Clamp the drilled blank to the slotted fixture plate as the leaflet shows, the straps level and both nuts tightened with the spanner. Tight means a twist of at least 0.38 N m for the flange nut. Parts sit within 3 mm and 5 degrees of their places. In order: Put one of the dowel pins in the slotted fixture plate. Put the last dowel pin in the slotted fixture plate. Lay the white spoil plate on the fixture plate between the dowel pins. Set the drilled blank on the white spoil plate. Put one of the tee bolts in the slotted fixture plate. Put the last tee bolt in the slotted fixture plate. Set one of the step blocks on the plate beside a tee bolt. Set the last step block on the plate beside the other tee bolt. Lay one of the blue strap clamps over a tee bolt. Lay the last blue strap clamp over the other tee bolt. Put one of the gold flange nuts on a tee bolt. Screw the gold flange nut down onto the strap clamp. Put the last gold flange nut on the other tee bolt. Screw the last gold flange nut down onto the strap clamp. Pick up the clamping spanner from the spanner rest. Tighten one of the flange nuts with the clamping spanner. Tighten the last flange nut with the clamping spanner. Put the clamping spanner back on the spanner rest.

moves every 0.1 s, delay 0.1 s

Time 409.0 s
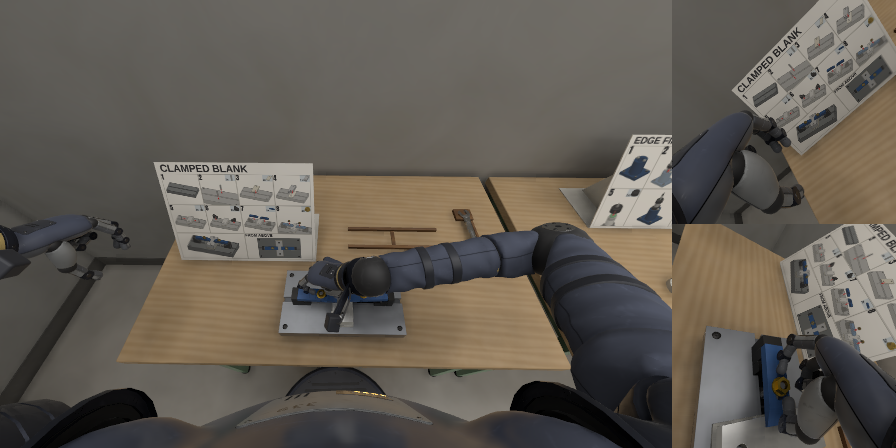C554 R489648308498600499416498554007t505531607i530563608m507544571r490541564l478540558e590587302 L390600307500600500483500401049t515485624i524422625m506421625r490460566l479461560e365555206

Rt505507499i496493498
Rt504504499
Rt505503499i496496498
Rt506503498i495497498
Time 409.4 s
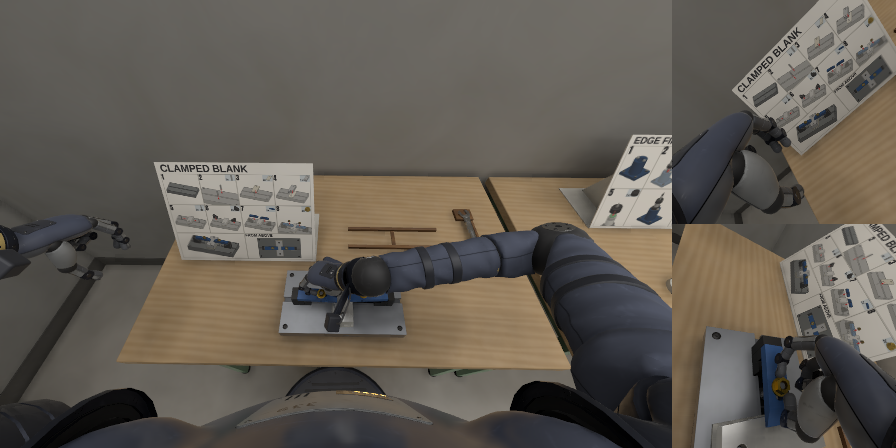C554 R489648308498600499416498554002t507534607i529559608m507544571r490541564l478540558e590587302 L390600307500600500483500401049t515485624i524422625m506421625r490460566l479461560e365555206

Rt507502498i494497498
Rt508502498i495497497
Rt508502498i495496497
Rt508502498i495496497
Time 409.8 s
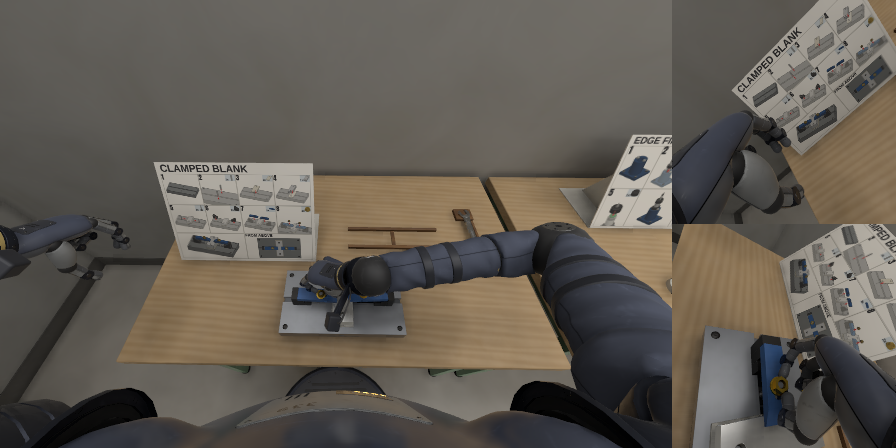C554 R489648308498600499416498554004t511533607i523561608m507544571r490541564l478540558e591587302 L390600307500600500483500401049t515485624i524422625m506421625r490460566l479461560e365555206

Rt508503498i496496498
Rt507503498
Rt505498499i499502500
Rt503496499i499505500
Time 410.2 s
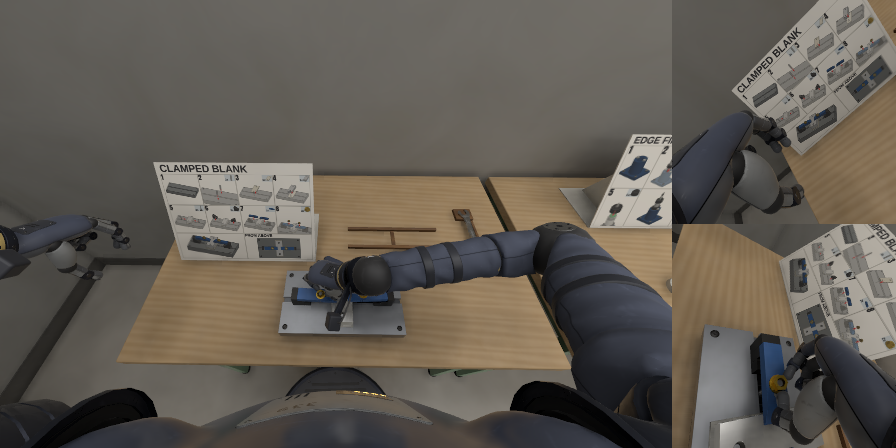C554 R489648308498600499416498554006t517532607i518562608m507544571r490541564l478540558e591586302 L390600307500600500483500401049t515485624i524422625m506421625r490460566l479461560e365555206

hold
Rt496498500i504504500
Rt490500500i509500500
Rt486502500i512497500
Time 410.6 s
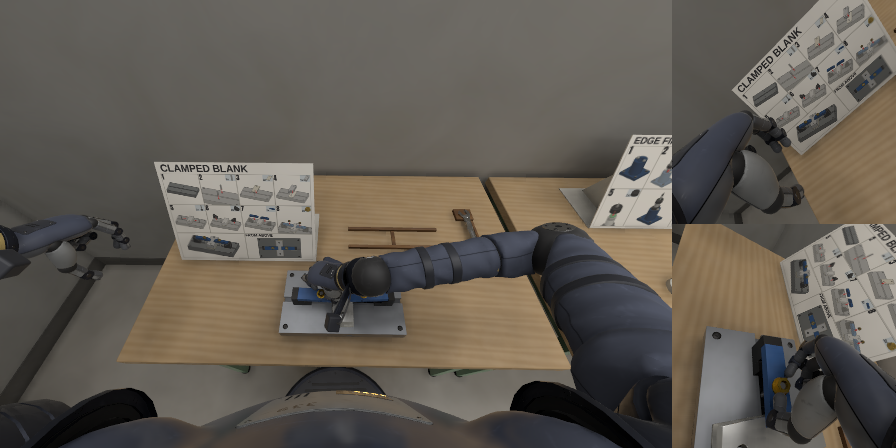C554 R489648308498600499416498554012t518528606i518567608m507544571r490541564l478540558e591587302 L390600307500600500483500401049t515485624i524422625m506421625r490460566l479461560e365555206

Rt489503500i509495500
Rt496505500i504494500
Rt502506500i499493499
Rt505508499i496492498
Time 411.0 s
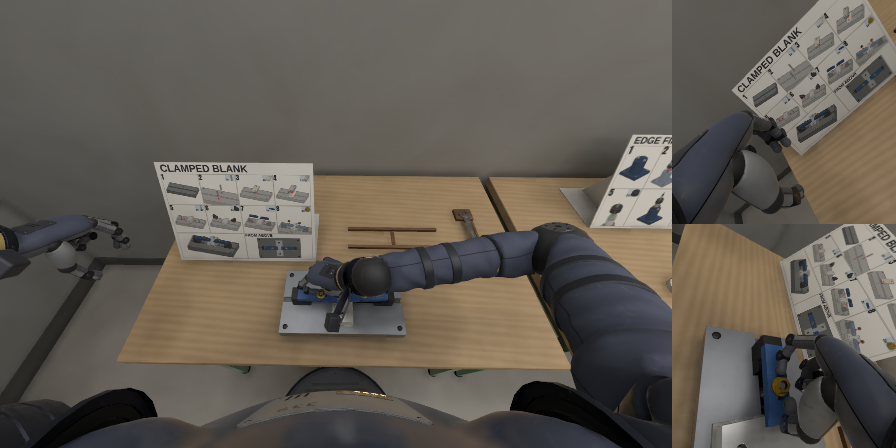C554 R489648308498600499416498554007t505531606i530562608m507544571r490541564l478540558e590587302 L390600307500600500483500401049t515485624i524422625m506421625r490460566l479461560e365555206

Rt505505499
Ri496496498
Rt505503498
Rt507503498i495497497
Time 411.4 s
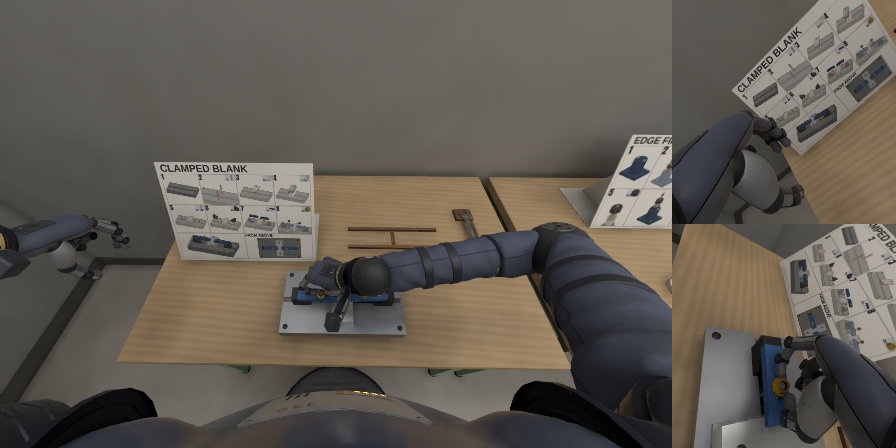C554 R489648308498600499416498554002t507534607i528559608m507544571r490541564l478540558e590587302 L390600307500600500483500401049t515485624i524422625m506421625r490460566l479461560e365555206

Rt508502498i495497497
Rt508502498i494497497
Rt508502498i494497498
Rt508502498i495496498
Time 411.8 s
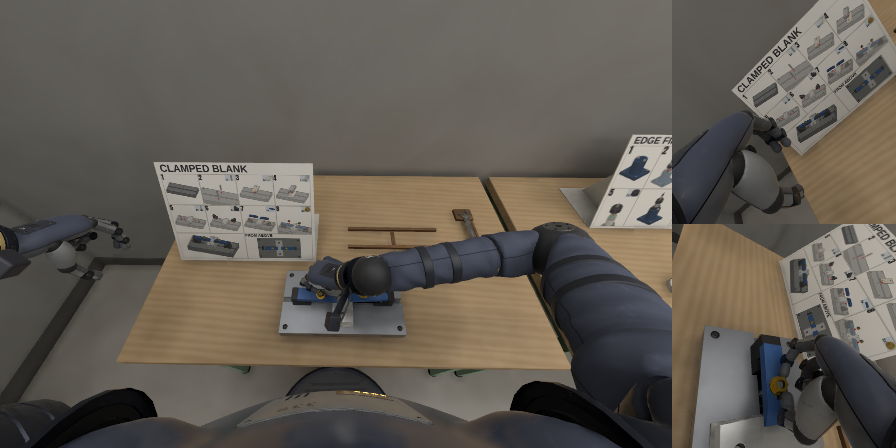C554 R489648308498600499416498554004t511534607i524562608m507544571r490541564l478540558e590587302 L390600307500600500483500401049t515485624i524422625m506421625r490460566l479461560e365555206

Rt508503498
Rt505498499i498501500
Rt504497499i499504500
Rt502496499i499506500
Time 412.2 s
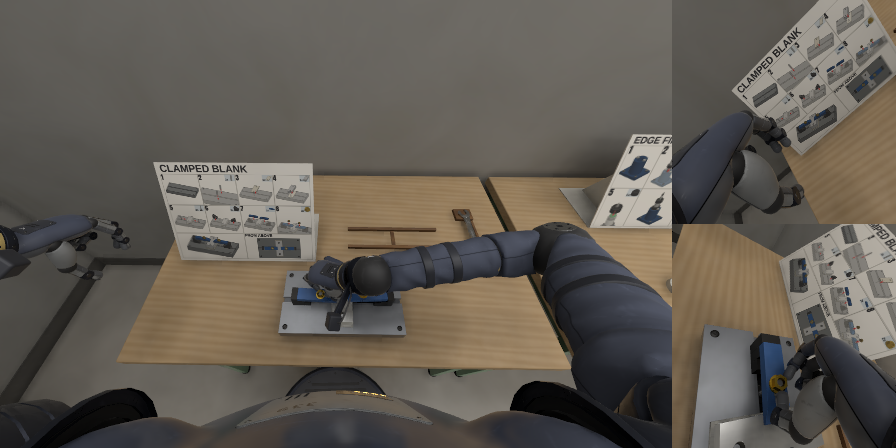C554 R489648308498600499416498554006t517531607i518562608m507544571r490541564l478540558e591586302 L390600307500600500483500401049t515485624i524422625m506421625r490460566l479461560e365555206

Rt498497500i502504500
Rt492499500i507501500
Rt488502500i512497500
Rt487503500i511496500
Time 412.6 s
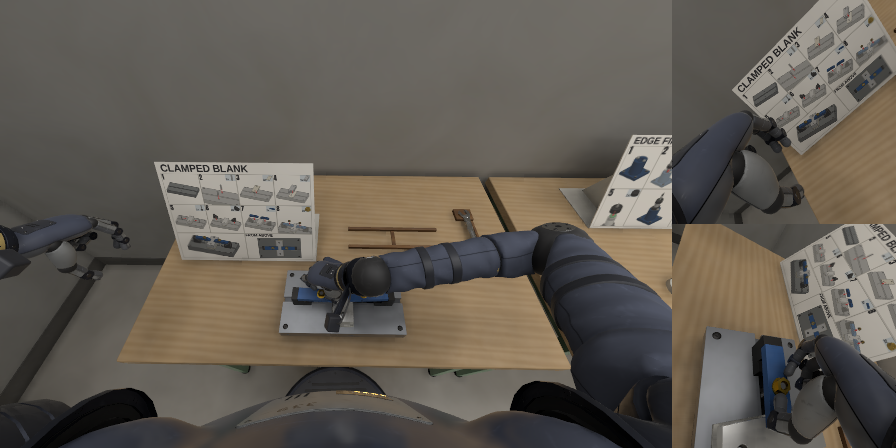C554 R489648308498600499416498554012t514528606i522567608m507544571r490541564l478540558e591587302 L390600307500600500483500401049t515485624i524422625m506421625r490460566l479461560e365555206

Rt493504500i506495500
Rt499506500i500494499
Rt504507499i496492498
Rt505507499i496493498
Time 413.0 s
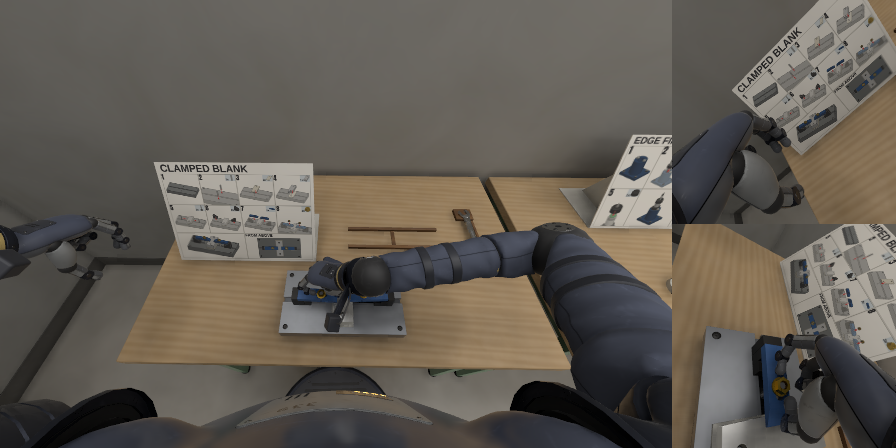C554 R489648308498600499416498554004t506533607i530560608m507544571r490541564l478540558e591587302 L390600307500600500483500401049t515485624i524422625m506421625r490460566l479461560e365555206

Rt505504499
Ri497496498
Ri496496498
Rt505503499
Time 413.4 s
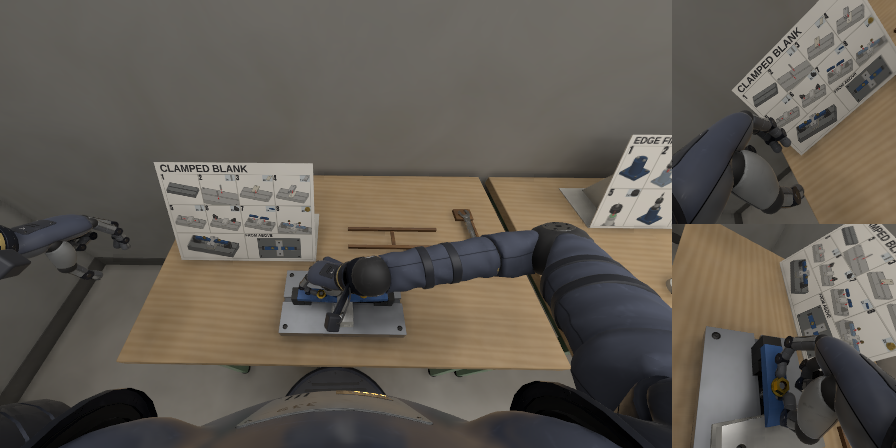C554 R489648308498600499416498554002t507534607i528559608m507544571r490541564l478540558e590587302 L390600307500600500483500401049t515485624i524422625m506421625r490460566l479461560e365555206

Rt505503498
Rt505503498i496496497
Rt505503498
Ri497496497
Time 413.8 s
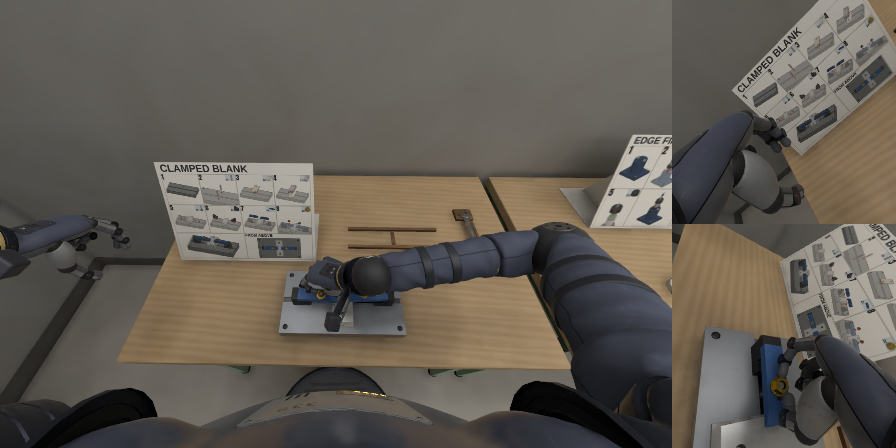C554 R489648308498600499416498554003t509534607i526560608m507544571r490541564l478540558e590587302 L390600307500600500483500401049t515485624i524422625m506421625r490460566l479461560e365555206

Rt505503499i498496498
Rt501497500i501502500
Rt500496500i502505500
Rt499496500
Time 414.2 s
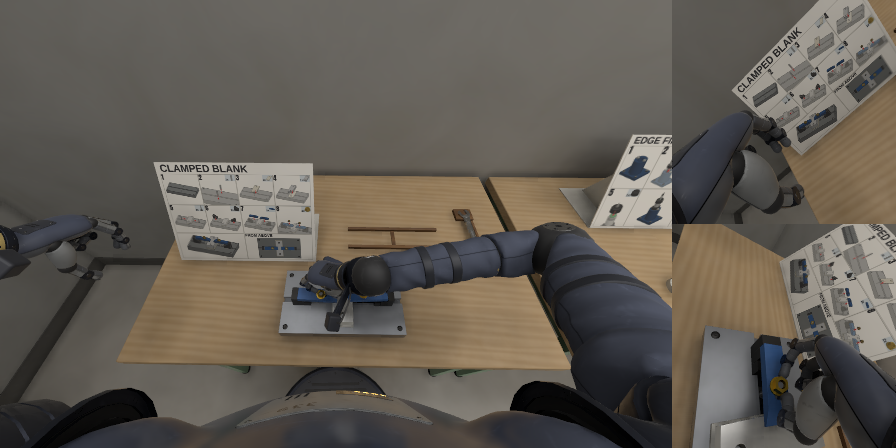C554 R489648308498600499416499554005t510532607i525561608m507544571r490541564l478540558e590587302 L390600307500600500483500401049t515485624i524422625m506421625r490460566l479461560e365555206

Rt497498500i503502500
Rt496500500i504499500
Rt495501500i504497500
Rt497502500
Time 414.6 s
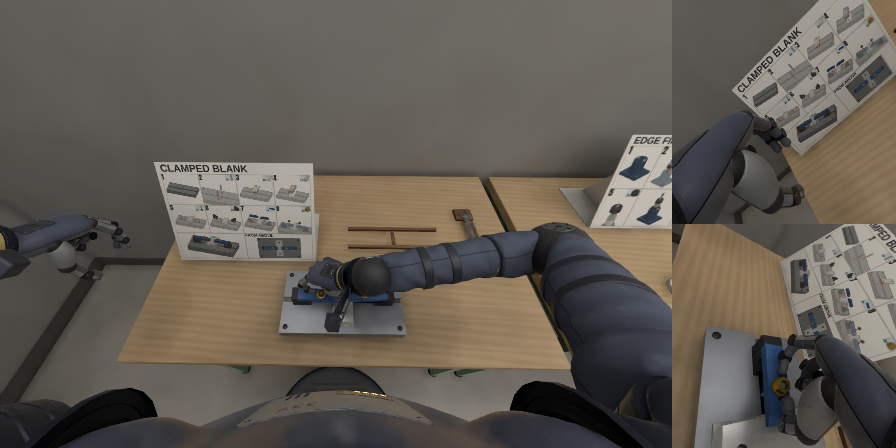C554 R489648308498600499416498554009t506530607i530564608m507544571r490541564l478540558e590587302 L390600307500600500483500401049t515485624i524422625m506421625r490460566l479461560e365555206

Rt500504500i500496499
Rt504506499i497494498
Rt505508499i495492498
Rt505505499i496495499
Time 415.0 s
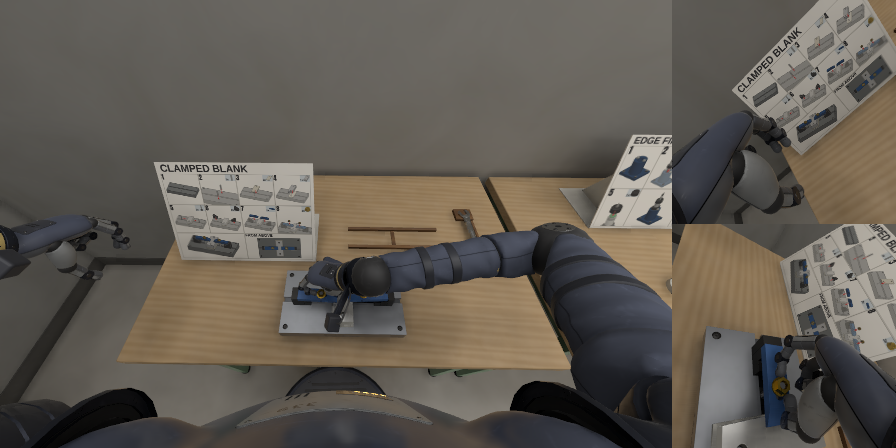C554 R489648308498600499416498554002t507534606i529559607m507544571r490541564l478540558e590587302 L390600307500600500483500401049t515485624i524422625m506421625r490460566l479461560e365555206

hold
hold
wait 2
Rt504503498
Ri497496497
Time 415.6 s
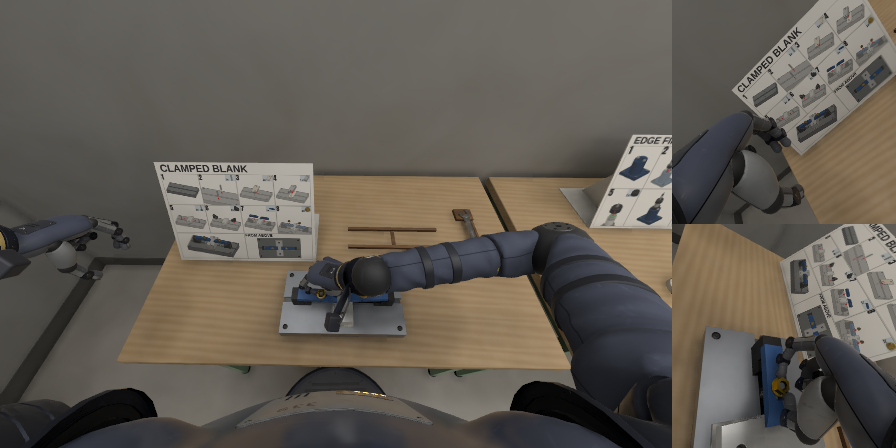C554 R489648308498600499416498554002t507534607i528560609m507544571r490541564l478540558e590587302 L390600307500600500483500401049t515485624i524422625m506421625r490460566l479461560e365555206

Rt505503498
hold
Rt500499500i500500499
Rt498497500i502503499
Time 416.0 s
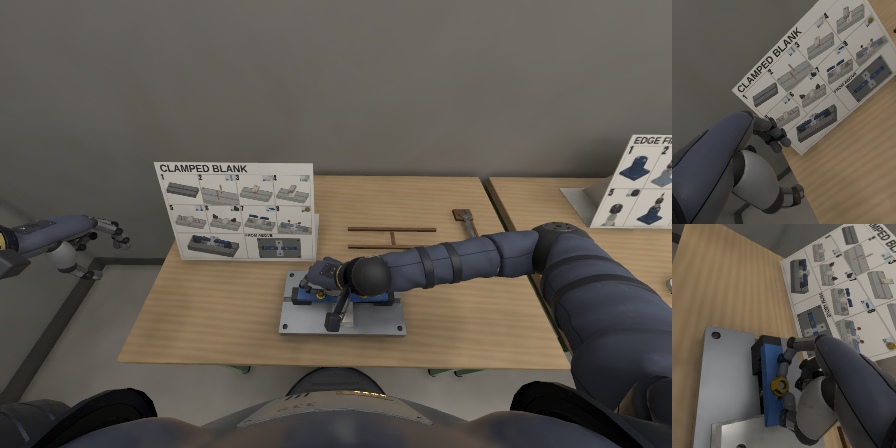C554 R489648308498600499416498554003t508534606i527560608m507544571r490541564l478540558e590587302 L390600307500600500483500401049t515485624i524422625m506421625r490460566l479461560e365555206

Rt498496500i503503499
Rt498497500
R500500500t498499500i502500500
Rt497500500
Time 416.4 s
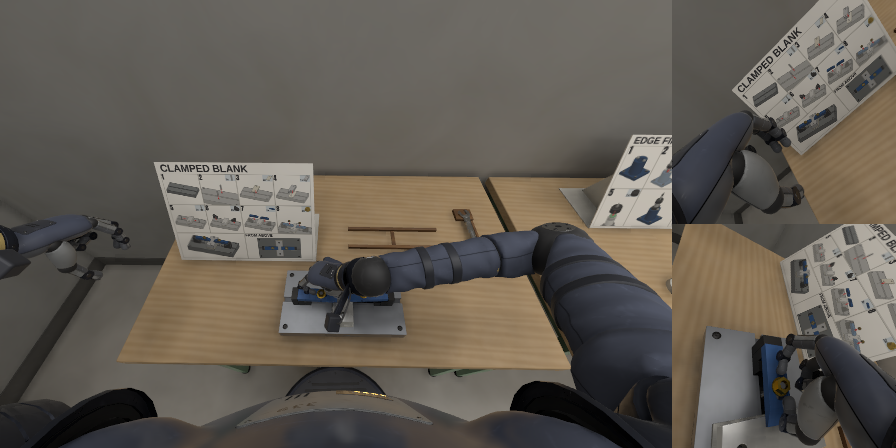C554 R489648308498600499416498554008t506530606i530563607m507544571r490541564l478540558e591587302 L390600307500600500483500401049t515485624i524422625m506421625r490460566l479461560e365555206

Ri501499501
Rt500502500i500498500
Rt503505499i498495499
Rt506508499i496493498
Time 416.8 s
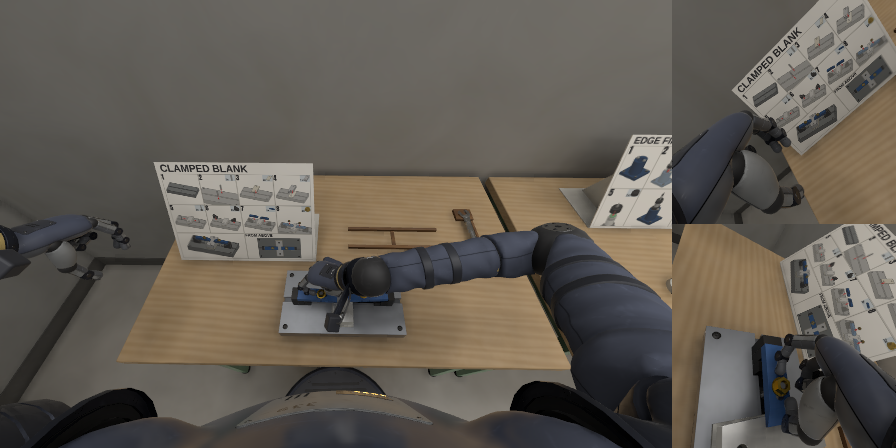C554 R489649308498600499416498554005t505532606i530561608m507544571r490541564l478540558e590587302 L390600307500600500483500401049t515485624i524422625m506421625r490460566l479461560e365555206

Rt506506499i496494498
Ri497496499
hold
hold
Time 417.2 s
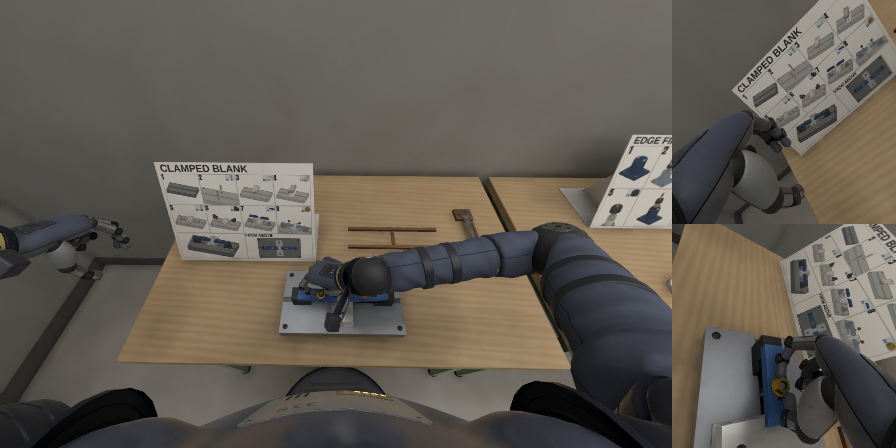C554 R489648308498600499416498554002t507534607i528559608m507544571r490541564l478540558e590587302 L390600307500600500483500401049t515485624i524422625m506421625r490460566l479461560e365555206

hold
hold
Ri497496498
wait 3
Rt501501499i499498498
Rt498497500i502501499
Rt497496500i503503499
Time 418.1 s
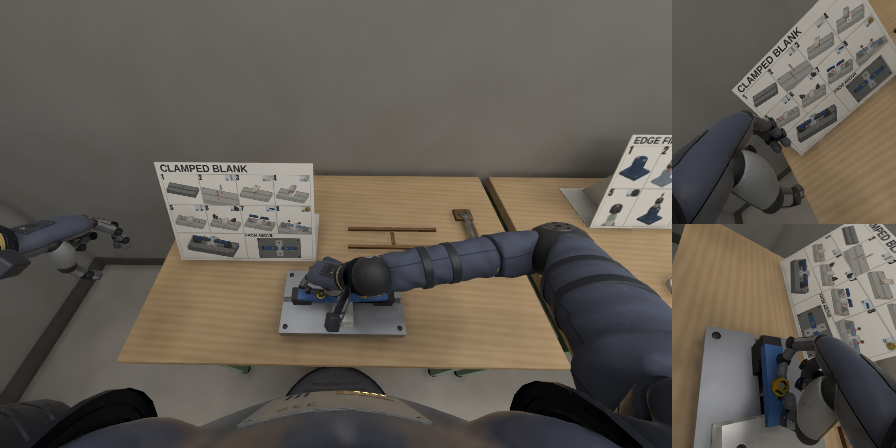C554 R489648308498600499416498554002t507534606i528560608m507544571r490541564l478540558e590587302 L390600307500600500483500401049t515485624i524422625m506421625r490460566l479461560e365555206

Rt500496500i501504500
Rt505497500i496505500
Rt510497500i491505500
Rt511498500i490504500
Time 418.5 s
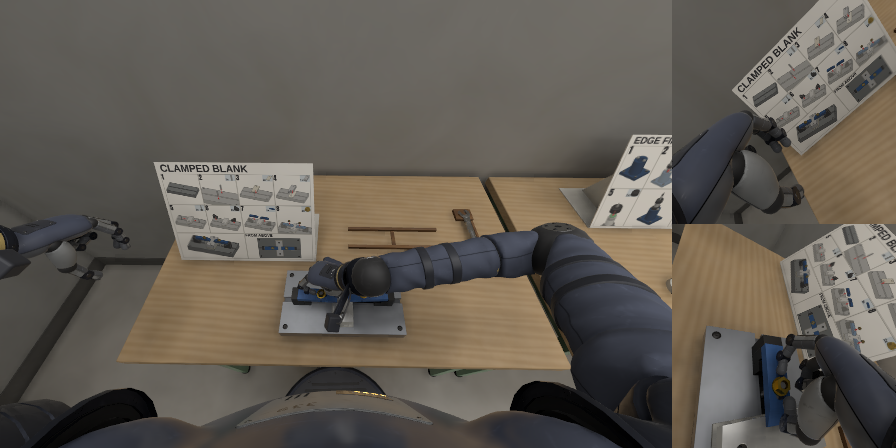C554 R489649308498600499416498554009t507530606i528564608m507544571r490541564l478540558e590587302 L390600307500600500483500401049t515485624i524422625m506421625r490460566l479461560e365555206

Rt498500500i501499500
Rt500499500i500500501m500500502r500500501l500499501
Rt502498500i497501500m500500503r500500502
Rt506500500i494499500r500499502l501499502
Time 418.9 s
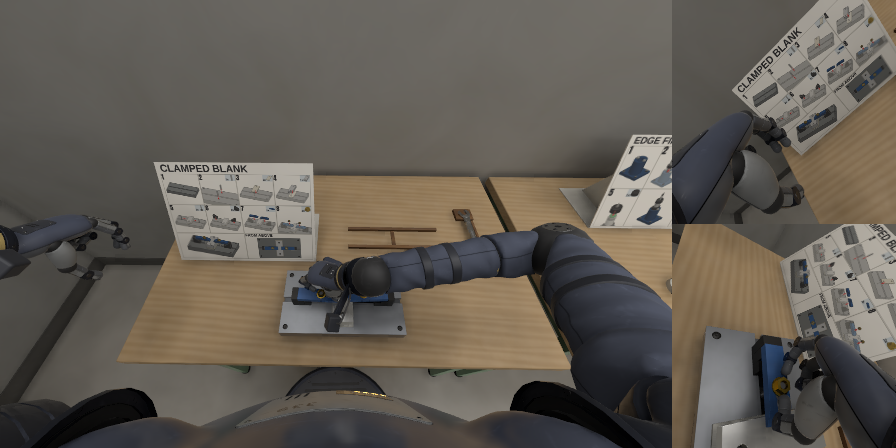C554 R489649308498600499416498554012t513528606i523566608m507544572r490541564l478540558e590587302 L390600307500600500483500401049t515485624i524422625m506421625r490460566l479461560e365555206

Rt503505500i496495500
Rt501505500i499495500
Rt500504500i500495500
Rt500498500
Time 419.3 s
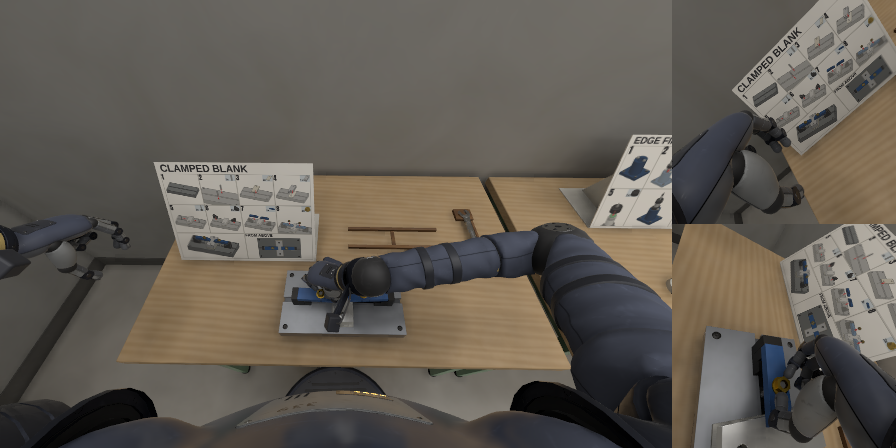C554 R489649308498600499416498554008t517530607i518563608m507544574r490540566l479539560e590587302 L390600307500600500483500401049t515485624i524422625m506421625r490460566l479461560e365555206

Rt500500499i500497499l500500499
Rt501503497i501496497m500500497r500500497l500500498
Rt501505497i501496497l501500497
Rt501506497i501494497m500500497r500500497
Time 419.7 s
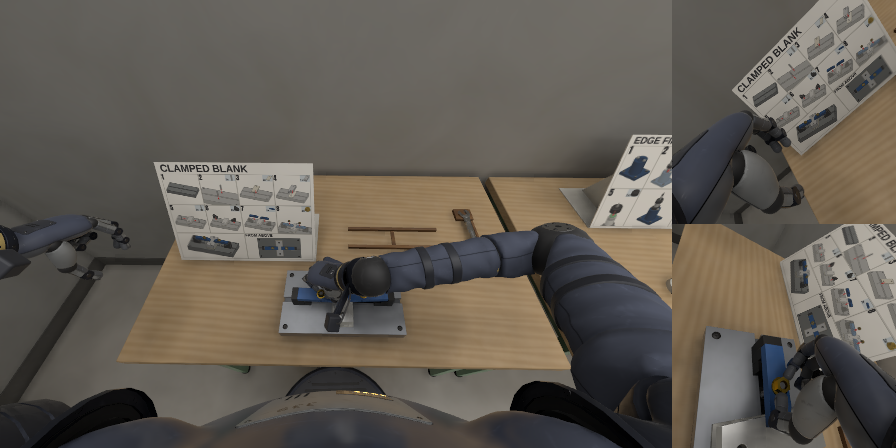C554 R489649308498600499416498554008t517530606i518562608m507544573r490540565l479539559e590587302 L390600307500600500483500401049t515485624i524422625m506421625r490460566l479461560e365555206

Rt500505498m500500497r500500497l501500497
Rm500500497r500500497
Rm500500497r500500497l500500498
Rm500500497r500500497l500500498
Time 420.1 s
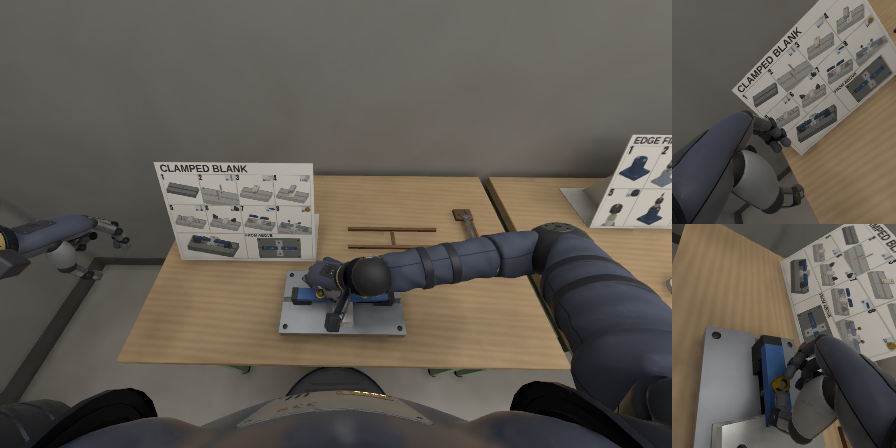C554 R489649308498600499416498554007t518531606i518563608m507544569r491540561l480539555e590587302 L390600307500600500483500401049t515485624i524422625m506421625r490460566l479461560e365555206

hold
Rm500500497r499501497l500501498
R501500501
R502500502m500500497
R502500503m500501498r500501499l500501499
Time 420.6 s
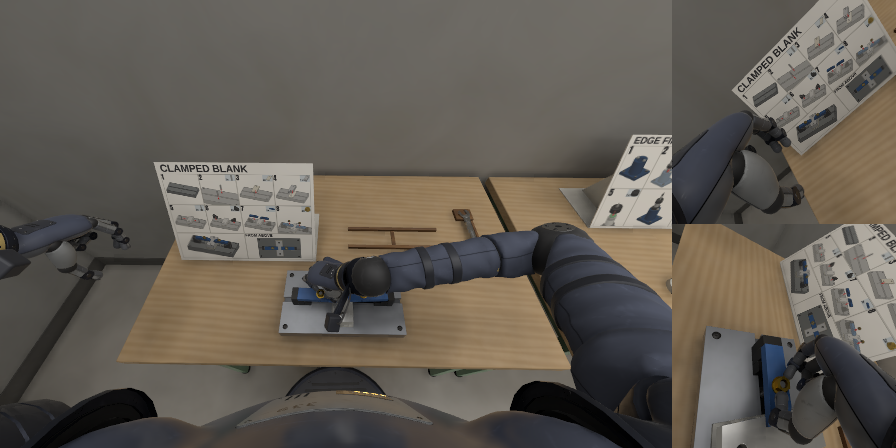C554 R489649308498600499416498554008t518530606i518562608m507544565r490540558l479540553e591587302 L390600307500600500483500401049t515485624i524422625m506421625r490460566l479461560e365555206

hold
hold
Rr500502499l500501499
hold
hold
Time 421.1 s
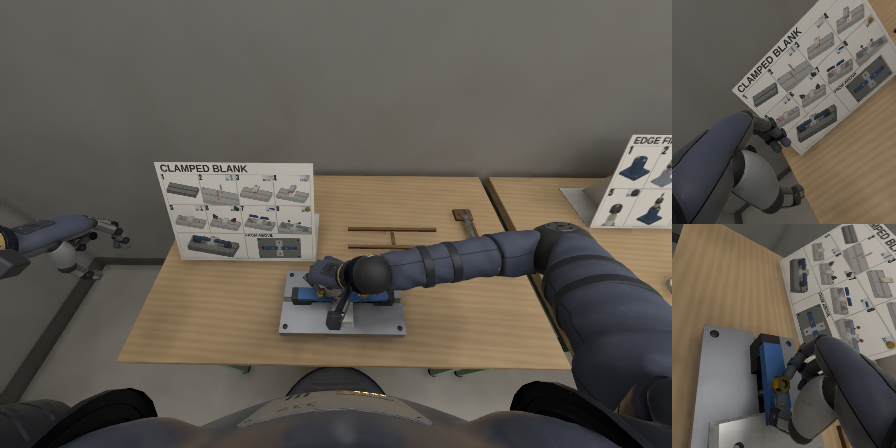C554 R490649309498600499416498554008t518530607i518562608m507545563r490543556l478542551e591586302 L390600307500600500483500401049t515485624i524422625m506421625r490460566l479461560e365555206

hold
R501499500
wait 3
Rt500503499i500498499m500500501r500500501l500500501
Rt500498500i500504500m500500502r500499502
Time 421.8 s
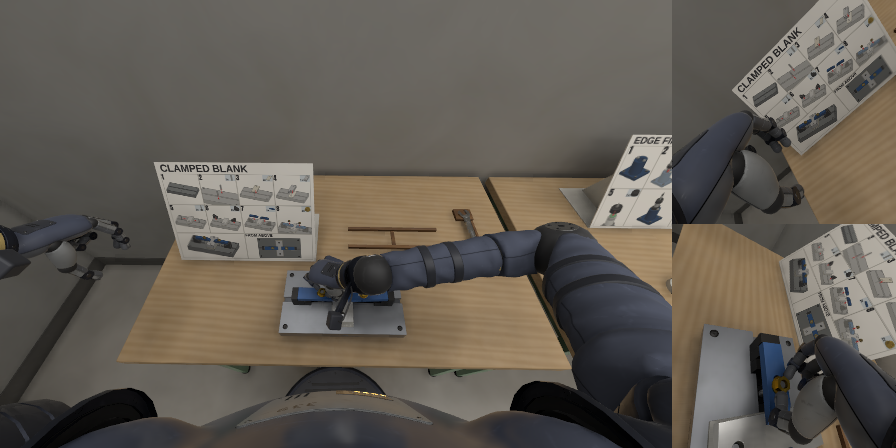C554 R490648309498600499416498554008t518530607i518562608m507545563r490543556l478542551e591586302 L390600307500600500483500401049t515485624i524422625m506421625r490460566l479461560e365555206

Rt499497500i501505500m500500503r500499503l500499502
Rt495498500i505504500m500500503l501499502
Rt490500500i509500500r500500502l501499502
Rt488502500i511496500m500500502
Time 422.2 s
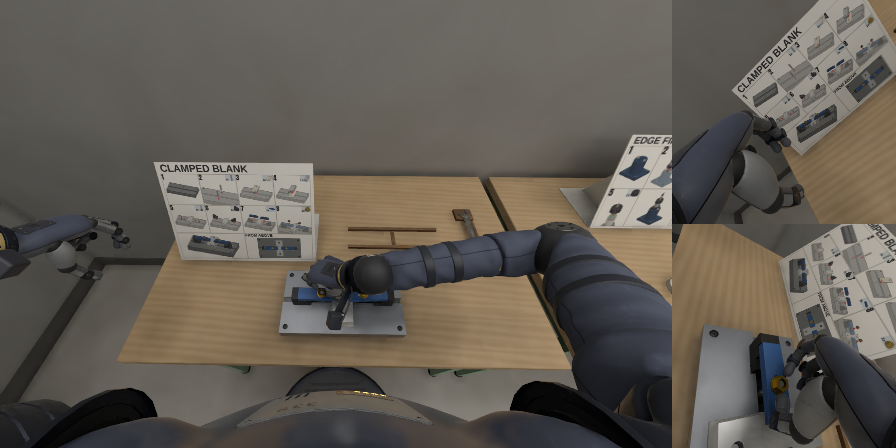C554 R490648309498600499416498554012t513529607i523567608m507545566r490542559l478541553e591586302 L390600307500600500483500401049t515485624i524422625m506421625r490460566l479461560e365555206

Rt492503500i508495500r500500502l500500501
Rt497505500i502494500m500500502l500500501
Rt503507499i497493498
Rt505508498i495492497l500500501
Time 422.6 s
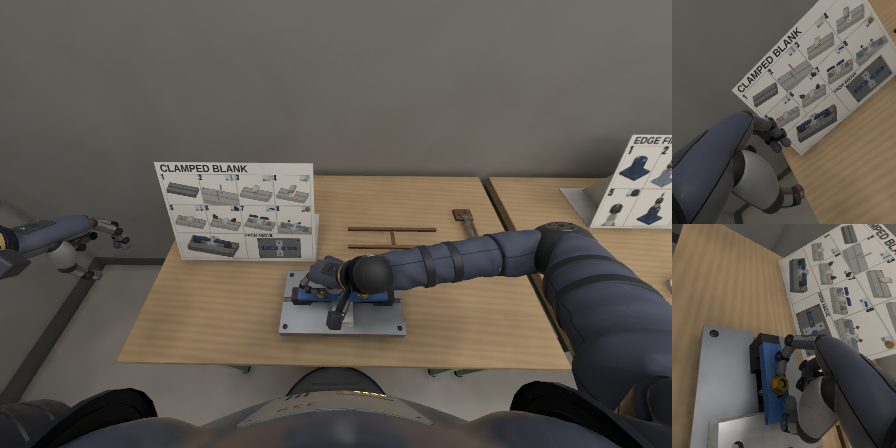C554 R490648309498600499416498554003t506534607i529560608m507545568r490542561l478541555e591586302 L390600307500600500483500401049t515485624i524422625m506421625r490460566l479461560e365555206

Rt505505499i496494498
Rt505504499i496495498r500500501
Rt506503499i496496498
Rt507502498i496496497m500500501
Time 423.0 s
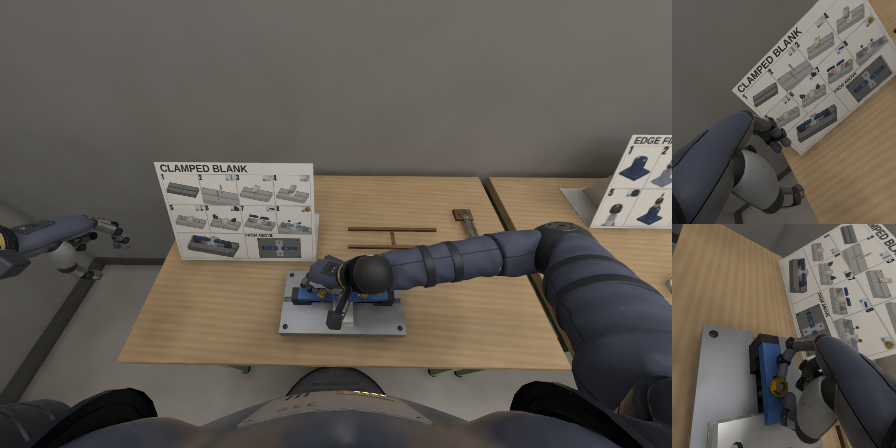C554 R490648309498600499416498554002t508535607i526559609m507545569r490542562l478541555e591586302 L390600307500600500483500401049t515485624i524422625m506421625r490460566l479461560e365555206

Rt508502498i495496497
Rt508502498i495496497
Rt508502498i495496497
Rt508503498i497496498
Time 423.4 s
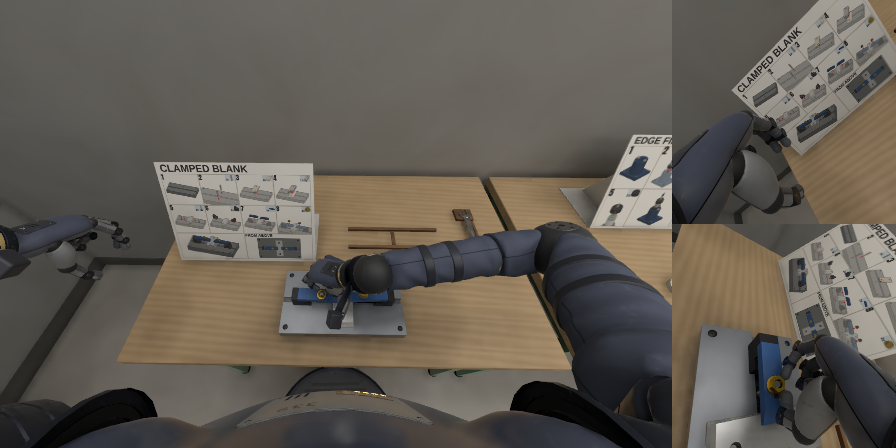C554 R490648309498600499416498555002t514534606i520559608m507545570r490542562l478541555e591586302 L390600307500600500483500401049t515485624i524422625m506421625r490460566l479461560e365555206

hold
Rt504496501i499505502
Rt504495500i499508501l501500501
Rt503494500i499508501
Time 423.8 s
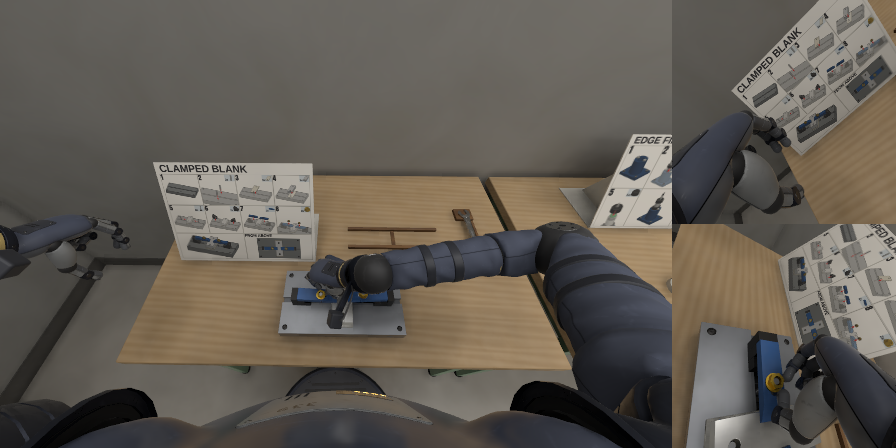C554 R490648309498600499416498554005t517532606i518560608m507545570r490542562l478541555e591586302 L390600307500600500483500401049t515485624i524422625m506421625r490460566l479461560e365555206

Rt498497500i502505500
Rt491499500i507501500
Rt487502501i511497500
Rt488503501i511495500
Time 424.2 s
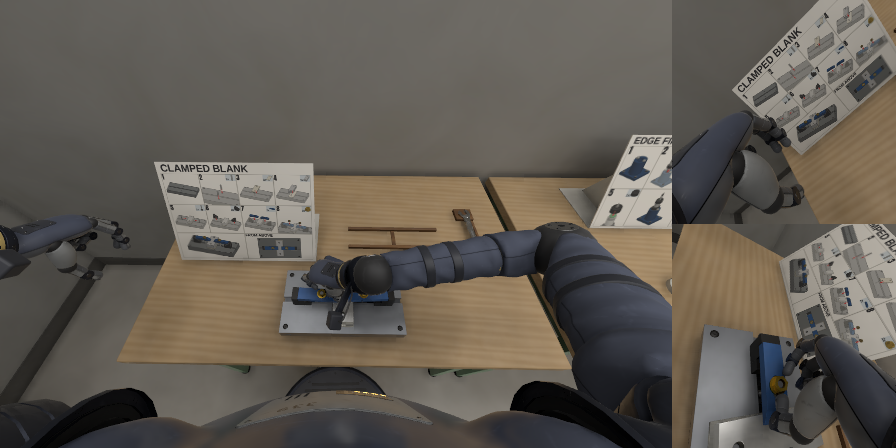C554 R490648309498600499416498554012t511529606i524566608m507545570r490542562l479541556e591586302 L390600307500600500483500401049t515485624i524422625m506421625r490460566l479461560e365555206

Rt494504500i505494499
Rt500506499i499493499
Rt505508498i495492498
Rt506506499
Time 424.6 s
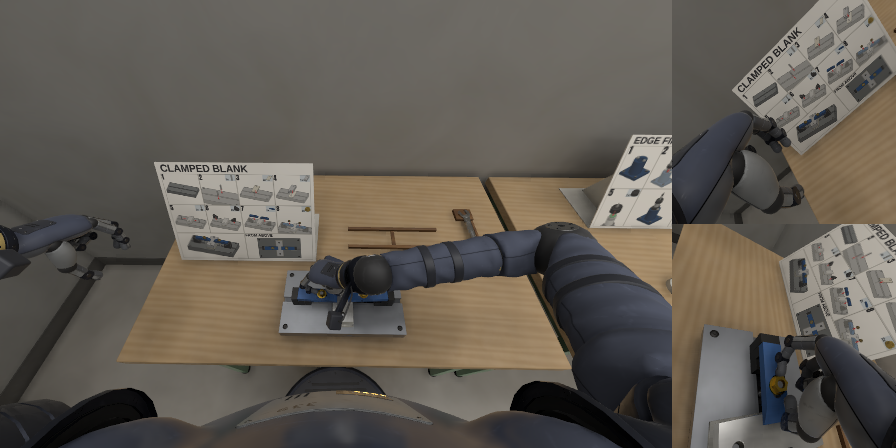C554 R490648309498600499416498554002t507535606i528559608m507545570r490542562l479541556e591586302 L390600307500600500483500401049t515485624i524422625m506421625r490460566l479461560e365555206

hold
Rt505503499i496496498
Rt506502498
Rt507502498i495496497
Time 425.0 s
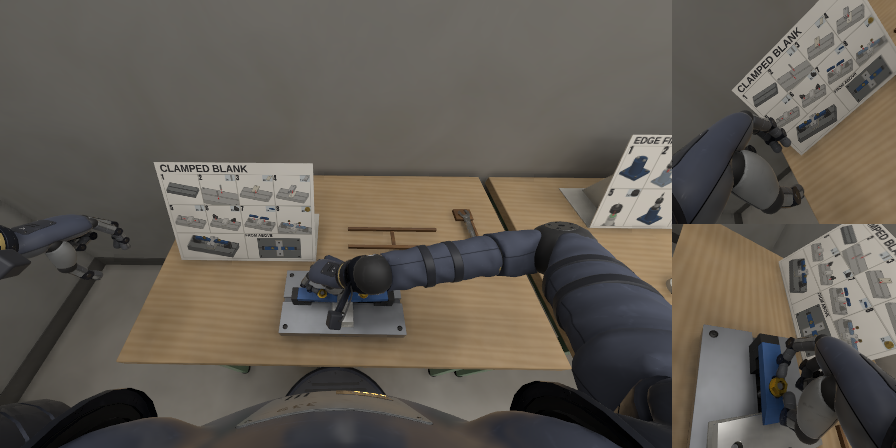C554 R490648309498600499416498554003t509535607i526560609m507545570r490542562l479541556e591586302 L390600307500600500483500401049t515485624i524422625m506421625r490460566l479461560e365555206

Rt508503498i495496497
Rt508503498i495496497
Rt508503498i496495497
Rt507503498
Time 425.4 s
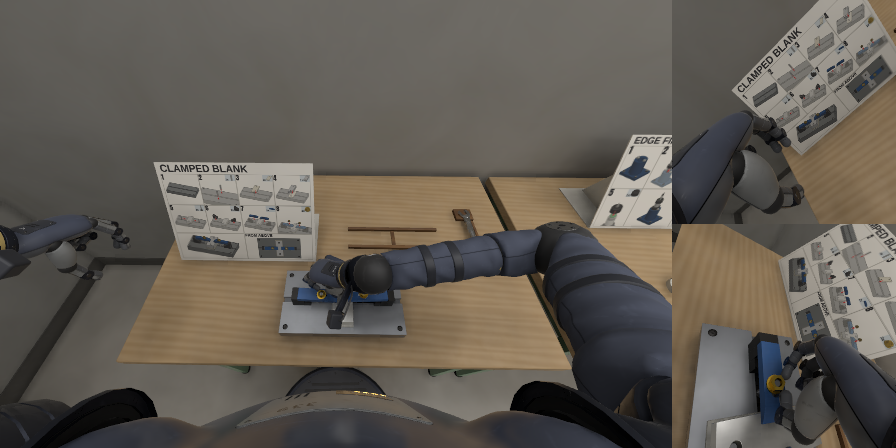C554 R490648309498600499416499554003t514534606i520560608m507545570r490542562l479541556e591586302 L390600307500600500483500401049t515485624i524422625m506421625r490460566l479461560e365555206

Rt505496501i498502501
Rt504496501i499505501
Rt503495500i499508500
Rt499497500i500506500
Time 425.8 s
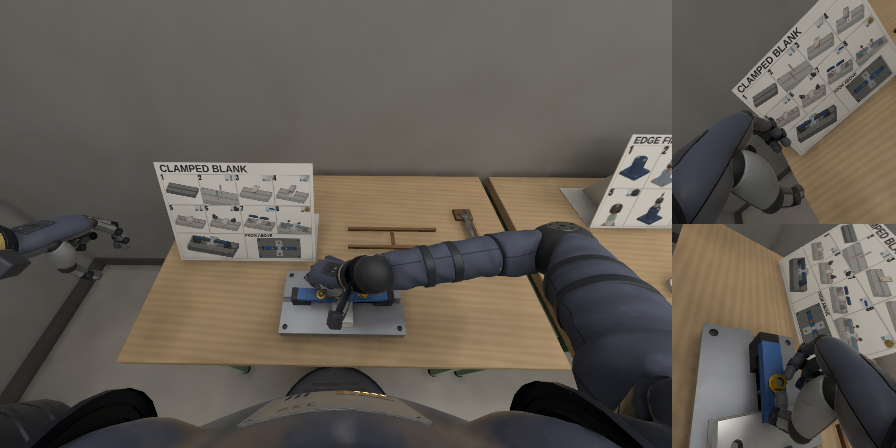C554 R490648309498600499416498554009t519530607i518564609m507545570r490542562l479541556e591586302 L390600307500600500483500401049t515485624i524422625m506421625r490460566l479461560e365555206

Rt493498500i505502500
Rt488501500i510498500
Rt487503500i512495500
Rt492504500i508495500
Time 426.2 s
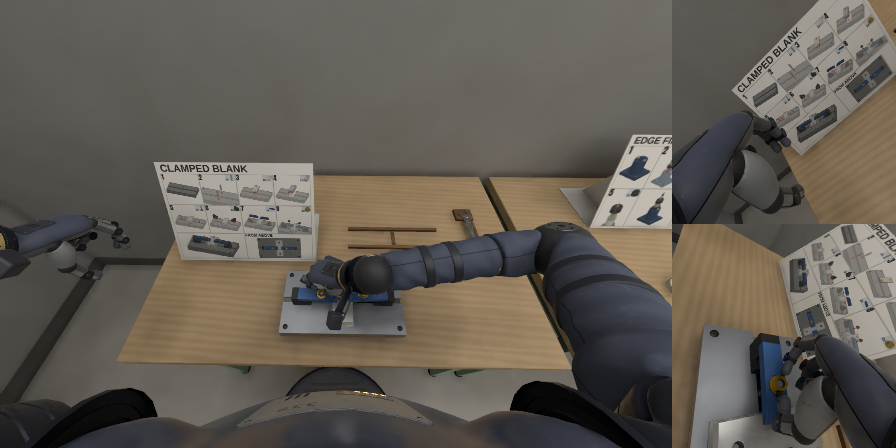C554 R490648309498600499416498554010t508529607i527565608m507545570r490542562l479541556e591586302 L390600307500600500483500401049t515485624i524422625m506421625r490460566l479461560e365555206

Rt498505500i501494499
Rt504507499i496492498
Rt505508498i495492497
Rt505505499i496495498
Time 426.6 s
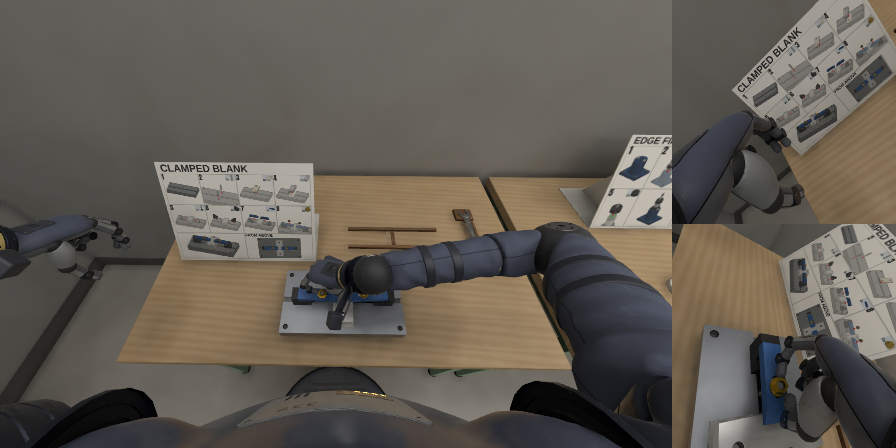C554 R490648309498600499416498554001t507535606i528559608m507545570r490542562l479541556e591586302 L390600307500600500483500401049t515485624i524422625m506421625r490460566l479461560e365555206

Rt505503499
Rt506502499i496496498
Rt507502498i496496497
Rt508502498i495496497
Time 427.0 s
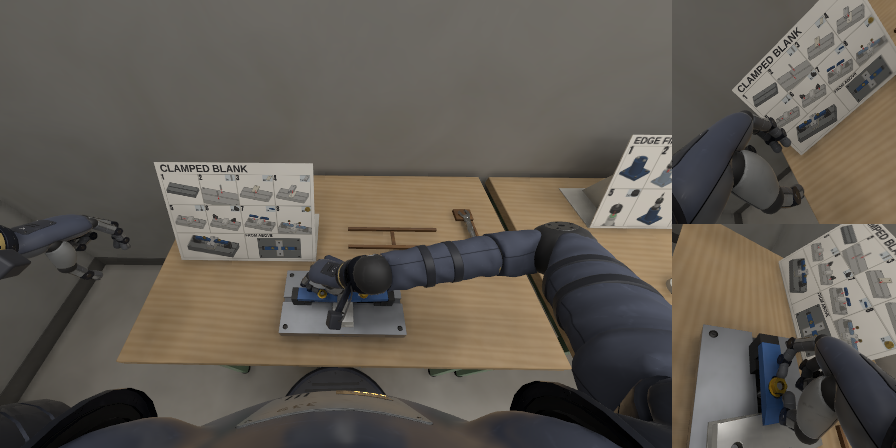C554 R490648309498600499416498554002t510535606i525560609m507545570r490542562l479541556e591586302 L390600307500600500483500401049t515485624i524422625m506421625r490460566l479461560e365555206

Rt508502498i495496497
Rt508502498i495496498
hold
Rt506503499i498497499
